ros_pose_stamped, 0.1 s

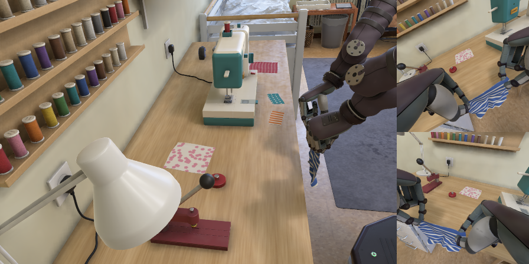R 523 -34 112, -2 47 -88, 100 0 -2, 0, tips 14 35 140, 15 45 142, 7 38 65, -9 37 58, -23 36 52. L 519 81 121, -2 -21 -98, -100 0 2, 0, tips 14 -36 140, 15 -46 142, 7 -37 65, -9 -36 58, -23 -35 52. Camera 677 841 674, 20 -81 -55, -98 -19 -8
right_pose: {position: {x: 0.5226, y: -0.0345, z: 0.1115}, orientation: {x: -0.688, y: -0.684, z: -0.165, w: 0.178}}
right_gripper: {position: 0.0000}
right_thumb: {thumb_x: 0.0144, thumb_y: 0.0348, thumb_z: 0.1400}
right_index: {index_x: 0.0149, index_y: 0.0454, index_z: 0.1421}
right_middle: {middle_x: 0.0071, middle_y: 0.0377, middle_z: 0.0654}
right_ring: {ring_x: -0.0088, ring_y: 0.0369, ring_z: 0.0576}
right_little: {little_x: -0.0230, little_y: 0.0356, little_z: 0.0519}
left_pose: {position: {x: 0.5191, y: 0.0814, z: 0.1209}, orientation: {x: 0.705, y: -0.702, z: 0.067, w: 0.079}}
left_gripper: {position: 0.0000}
left_thumb: {thumb_x: 0.0137, thumb_y: -0.0364, thumb_z: 0.1398}
left_index: {index_x: 0.0149, index_y: -0.0462, index_z: 0.1418}
left_middle: {middle_x: 0.0071, middle_y: -0.0373, middle_z: 0.0654}
left_ring: {ring_x: -0.0088, ring_y: -0.0364, ring_z: 0.0576}
left_little: {little_x: -0.0233, little_y: -0.0353, little_z: 0.0521}

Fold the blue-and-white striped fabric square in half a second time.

right_pose: {position: {x: 0.5225, y: -0.0345, z: 0.1115}, orientation: {x: -0.687, y: -0.684, z: -0.165, w: 0.178}}
right_gripper: {position: 0.0003}
right_thumb: {thumb_x: 0.0161, thumb_y: 0.0456, thumb_z: 0.1371}
right_index: {index_x: 0.0168, index_y: 0.0329, index_z: 0.1366}
right_middle: {middle_x: 0.0071, middle_y: 0.0376, middle_z: 0.0652}
left_pose: {position: {x: 0.5189, y: 0.0813, z: 0.1210}, orientation: {x: 0.705, y: -0.702, z: 0.068, w: 0.079}}
left_thumb: {thumb_x: 0.0159, thumb_y: -0.0466, thumb_z: 0.1367}
left_index: {index_x: 0.0168, index_y: -0.0341, index_z: 0.1362}
left_middle: {middle_x: 0.0068, middle_y: -0.0373, middle_z: 0.0660}
left_ring: {ring_x: -0.0088, ring_y: -0.0364, ring_z: 0.0575}
left_little: {little_x: -0.0228, little_y: -0.0350, little_z: 0.0523}
